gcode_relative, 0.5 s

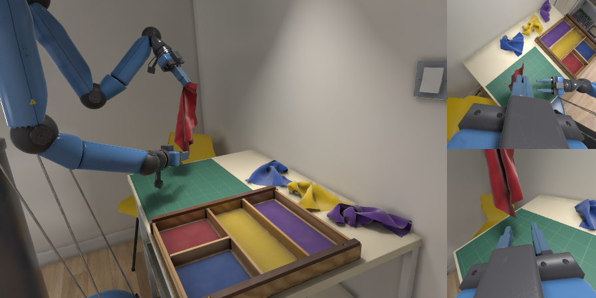R 466 45 925, 66 72 -22, 74 -67 1, 40. L 545 137 1183, 40 -47 -79, -77 -64 -1, 2. Base. Camera 195 -1021 1286, 37 88 -31, 91 -41 -7

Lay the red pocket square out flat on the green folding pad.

T1 G91 G1 X4.7 Y37.6 Z2.7 A1.9 B-1.2 C-4.9 S40.1
T2 G91 G1 X5.3 Y-0.5 Z17.9 A-1.5 B-0.8 C0.1 S2.8
